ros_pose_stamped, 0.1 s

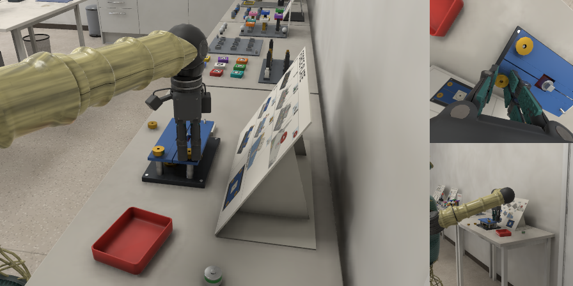R 770 -16 910, 1 1 -100, -7 100 1, 23. Base. Camera 822 -769 1358, 1 87 -50, 100 0 1
pose: {position: {x: 0.7702, y: -0.0157, z: 0.9102}, orientation: {x: -0.033, y: 0.999, z: 0.004, w: 0.003}}
gripper: {position: 0.0230}
base: {forward: 0.0000, left: 0.0000, turn_left: 0.000}

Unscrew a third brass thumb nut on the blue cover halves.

pose: {position: {x: 0.7697, y: -0.0153, z: 0.9109}, orientation: {x: -0.238, y: 0.971, z: 0.005, w: 0.002}}
gripper: {position: 0.0174}
base: {forward: -0.0001, left: 0.0000, turn_left: 0.000}
